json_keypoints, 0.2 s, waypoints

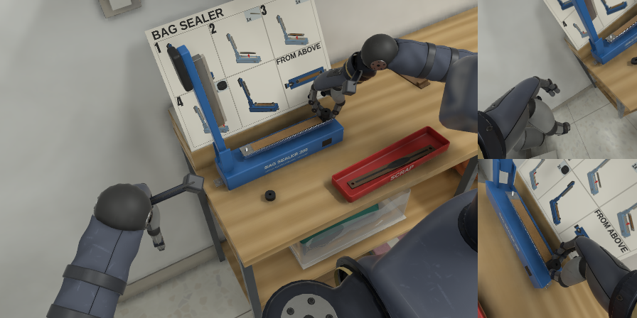R 580 -128 89, 0 0 -100, 85 52 0, 19, tips 15 31 124, 24 64 125, 6 65 125, -10 40 61, -20 39 55. L 398 357 184, 0 0 -100, -100 0 0, 70, tips 15 -5 124, 24 -89 125, 7 -89 125, -10 -40 66, -21 -39 60. Base. Camera -74 310 810, 64 -19 -74, -41 -90 -12
{"right": {"points": [580.0, -127.7, 209.5, 563.4, -137.8, 89.5, 596.3, -117.5, 89.5], "thumb": [14.9, 31.0, 123.9], "index": [23.6, 64.4, 125.0], "middle": [6.3, 64.9, 124.8], "ring": [-9.8, 40.2, 61.0], "little": [-20.4, 39.1, 54.9]}, "left": {"points": [398.1, 357.0, 303.5, 353.1, 357.1, 183.6, 442.6, 357.0, 183.5], "thumb": [14.7, -4.6, 123.9], "index": [23.8, -88.9, 125.1], "middle": [6.6, -89.3, 125.0], "ring": [-9.7, -40.2, 66.1], "little": [-21.5, -38.8, 59.7]}, "base": [0.0, 0.0, 0.000]}

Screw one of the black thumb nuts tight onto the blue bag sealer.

{"right": {"points": [581.1, -127.6, 209.6, 568.5, -124.3, 89.6, 592.8, -130.7, 89.5], "thumb": [15.8, 35.0, 123.0], "index": [23.2, 62.0, 124.5], "middle": [6.3, 62.4, 124.3], "ring": [-9.9, 40.3, 58.7], "little": [-20.4, 39.1, 52.9]}, "left": {"points": [398.4, 355.9, 303.9, 353.4, 355.9, 183.9, 443.1, 356.0, 183.9], "thumb": [14.6, -4.5, 123.9], "index": [23.7, -88.3, 125.1], "middle": [6.6, -88.8, 125.0], "ring": [-9.7, -39.9, 65.7], "little": [-21.1, -38.9, 59.2]}, "base": [-0.1, 0.1, -0.001]}
